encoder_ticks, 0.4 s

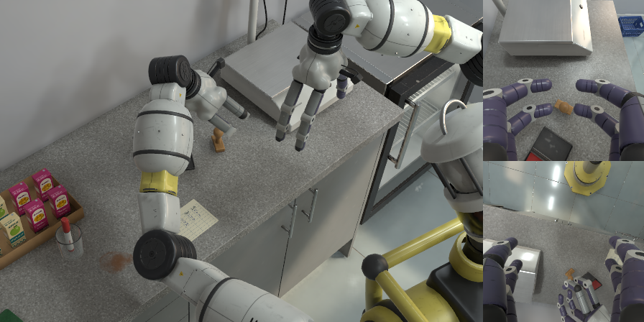R joints 111 10 -79 75 -73 108 133, 675 -1 1185, 0 0 -100, -46 89 0, 202, tips 29 -117 235, 29 116 235, -29 116 235, -29 -116 235. L joints 79 23 -49 67 -92 90 -129, 909 130 1034, 12 -58 -81, -98 -21 1, 46, tips 29 36 210, 29 -36 211, -29 -36 211, -29 35 211. Torso joints 556. Camera -371 905 2553, 55 -36 -76, -50 -86 5
3313,2157,1144,2902,1223,3282,3559,202,29,-117,235,29,116,235,-29,116,235,-29,-116,235,2942,2310,1492,2805,1004,3077,584,46,29,36,210,29,-36,211,-29,-36,211,-29,35,211,556

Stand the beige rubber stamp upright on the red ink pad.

3313,2159,1145,2904,1222,3281,3559,202,29,-117,235,29,116,235,-29,116,235,-29,-116,235,2930,2312,1487,2814,997,3063,582,46,29,36,211,29,-36,211,-29,-35,211,-29,35,211,556
